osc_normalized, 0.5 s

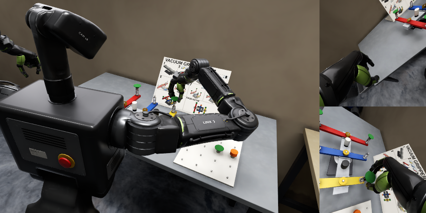R 496 -235 181, 1 0 -100, 67 75 1, 36, tips 15 21 124, 24 73 126, 6 71 125, -10 41 61, -22 40 55. L 332 421 265, 0 0 -100, -94 34 0, 20, tips 15 -22 124, 15 -71 125, 7 -44 74, -10 -40 66, -21 -39 60. Base. Camera -359 -344 660, 83 18 -53, 25 -97 6

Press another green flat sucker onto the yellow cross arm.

[-0.006, -0.001, -0.039, 0.000, 0.000, 0.000, 0.56, 0.000, 0.000, 0.000, 0.000, 0.000, 0.000, 0.000, 0.000, 0.000, 0.000, 0.000, 0.000, 0.000, 0.000, 0.000, 0.000, 0.000, 0.000, 0.000, 0.000, 0.000, 0.58, 0.000, 0.000, 0.000, 0.000, 0.000, 0.000, 0.000, 0.000, 0.000, 0.000, 0.000, 0.000, 0.000, 0.000, 0.000, 0.000, 0.000, 0.000]
